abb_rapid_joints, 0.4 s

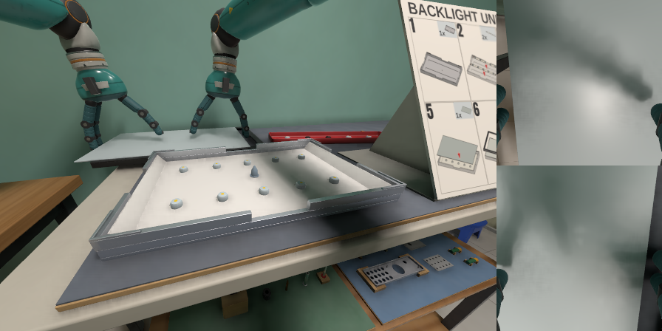R joints 114 27 -95 36 -65 78 -61, 665 -62 860, -1 13 -99, 1 -99 -13, 126, tips 0 -75 146, 12 74 146, -12 74 147. L joints 104 44 -77 50 -80 81 -61, 664 174 860, 1 -15 -99, 2 -99 15, 126, tips 0 75 145, 12 -74 147, -12 -73 147. Torso joints 415. Base. Head -14 26. Camera 190 -23 977, 87 -22 -44, -25 -97 0
T_ROB_R: MoveAbsJ [113.8,27.1,-94.5,35.8,-64.8,77.7,-61.0], vmax, fine, tool0;
T_ROB_R: g_MoveTo 126.1;
T_ROB_R: Set_thumb [0.0,-75.3,145.6];
T_ROB_R: Set_index [11.5,73.8,146.2];
T_ROB_R: Set_middle [-11.5,74.4,146.8];
T_ROB_L: MoveAbsJ [104.3,44.2,-77.0,50.4,-79.5,80.9,-61.3], vmax, fine, tool0;
T_ROB_L: g_MoveTo 126.1;
T_ROB_L: Set_thumb [0.0,75.4,145.2];
T_ROB_L: Set_index [11.5,-73.9,146.5];
T_ROB_L: Set_middle [-11.5,-73.5,146.5];
Set_torso [415.2];
Set_base [0.0,0.0,0.0];
Set_head [-14.2,25.9];

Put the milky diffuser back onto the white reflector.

T_ROB_R: MoveAbsJ [113.5,25.4,-94.4,34.0,-64.8,77.6,-61.0], vmax, fine, tool0;
T_ROB_R: Set_thumb [0.0,-74.4,145.2];
T_ROB_R: Set_index [11.5,74.0,146.2];
T_ROB_R: Set_middle [-11.5,74.4,146.1];
T_ROB_L: MoveAbsJ [104.2,43.1,-77.2,50.1,-79.8,80.4,-60.6], vmax, fine, tool0;
T_ROB_L: Set_thumb [0.0,75.3,145.3];
T_ROB_L: Set_index [11.5,-74.3,146.6];
T_ROB_L: Set_middle [-11.5,-73.8,146.4];
Set_base [0.0,0.1,0.0];
